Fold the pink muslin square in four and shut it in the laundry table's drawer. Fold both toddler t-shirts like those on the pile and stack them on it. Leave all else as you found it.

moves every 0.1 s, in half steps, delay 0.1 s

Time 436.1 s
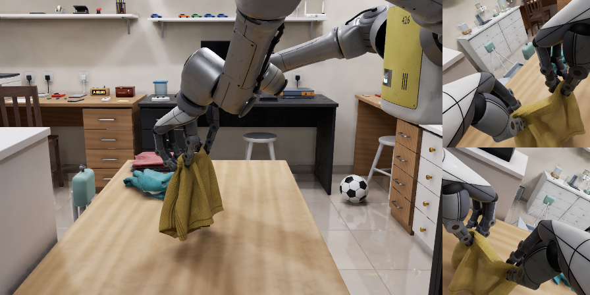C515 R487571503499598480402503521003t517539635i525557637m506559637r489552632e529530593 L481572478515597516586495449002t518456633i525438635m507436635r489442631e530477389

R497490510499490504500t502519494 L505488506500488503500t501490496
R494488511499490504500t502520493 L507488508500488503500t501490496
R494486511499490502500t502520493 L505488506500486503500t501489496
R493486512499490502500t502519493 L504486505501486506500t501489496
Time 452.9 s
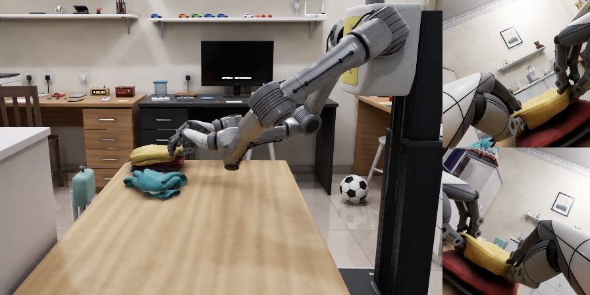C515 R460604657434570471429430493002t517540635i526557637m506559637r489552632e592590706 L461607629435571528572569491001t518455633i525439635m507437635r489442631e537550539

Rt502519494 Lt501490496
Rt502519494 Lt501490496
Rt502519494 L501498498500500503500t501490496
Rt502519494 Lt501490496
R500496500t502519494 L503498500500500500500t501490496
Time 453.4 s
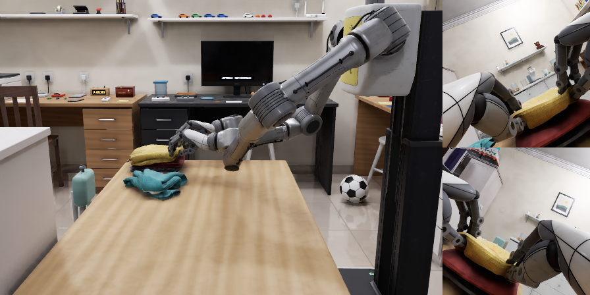C515 R460604657434570471429430492002t517540635i526557637m506559637r489552632e593591705 L461607629435570529571570491001t518455633i525439635m507437635r489442631e537551539

R500494500t502519494 Lt501490497
Rt502519493 Lt501490497
Rt502519493 Lt501490497
Rt502519494 Lt501490496
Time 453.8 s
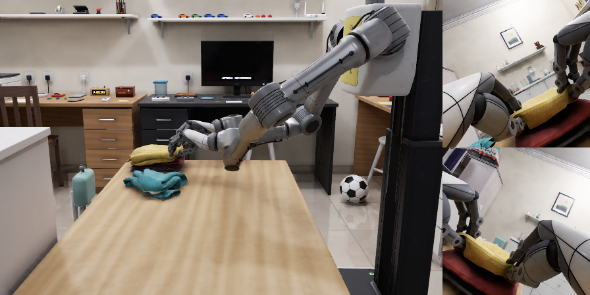C515 R459603657434570471429430492002t517540635i526557637m506559637r489551632e592590706 L461607629435570528571570491001t518455633i525439635m507437635r489443631e537551539

Rt502519494 Lt501490496
Rt502519494 Lt501490496r500501500
Rt502519494 Lt501490496
R504500501t502519494 L506500499t501490496
R507502501t502519494 L507502501t501490496
R509502502t502519493 L510502500t501490496
R509500502t502519493 L510502500t501490496
R509500502t502519494 L509502502t501490496
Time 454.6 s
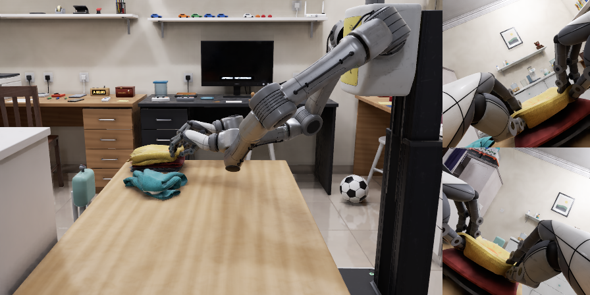C515 R460604658434570471429430492002t517540636i526557637m506559637r489552632e593591706 L462608629435570528571570491001t518455633i525439635m507437635r489443631e537551539

R507500501t502519494 L506502502t501490496
Rt502519494 L504500501t501490497
Rt502519494 Lt501490497
Rt502519494 Lt501489496
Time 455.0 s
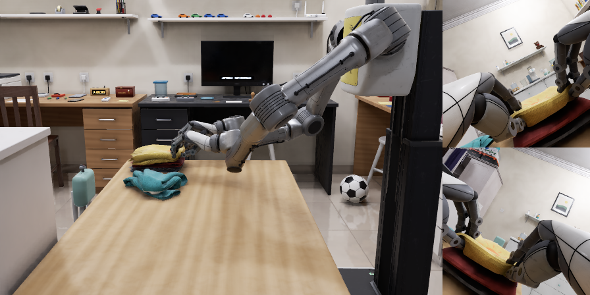C515 R461605658434570471429430492002t517540635i526557637m506559637r489552632e595591705 L463609629435570528571570491001t518456633i525439635m507437635r489443631e538552540

Rt502519494 Lt501490496
Rt502519493 Lt501490496
Rt502519493 Lt501490496
Rt502519493 Lt501490496
Rt502519494 Lt501490496
Rt502519494 L501496498t501490496
Rt502519494 Lt501490496
Rt502519494 Lt501490496
Rt502519494 Lt501490497
Rt502519494 Lt501490497
Rt502519494 Lt501489497
Rt502519494 Lt501490496
Rt502517494i497489496m500492496r500501500 Lt500491497i499507498r500499500
R501496498t501510496i498496498m500497497r500505500 L501496498t500498499i499504499m500502500r500497500
R498494499t501505499i499500499m500499498r500507500 L498496499t499506501i500498500m500499500r500493500
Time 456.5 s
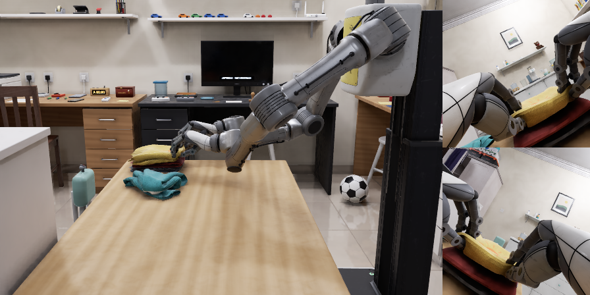C515 R461605658434570471429430492002t517540636i526557637m507559637r489552632e595591705 L463609629435570528571570491001t518455633i525438635m507437635r489443631e538552539

R498492499t500499499i500505499m500503498r500509500 L497494500t498511501i500494500m500496500r500490500
R497492500t500502499i500501498m500500498r500505500 L497492500t499507501i500496500m500498500r500495500
R496492499t500499499i500504498m500503499r500506500 L496490499t499507500i500495500m500496500r500495500
R494492501t500501500i500501499m499500500r500502500 L496492499t500502500i500499500m500499500r500498500
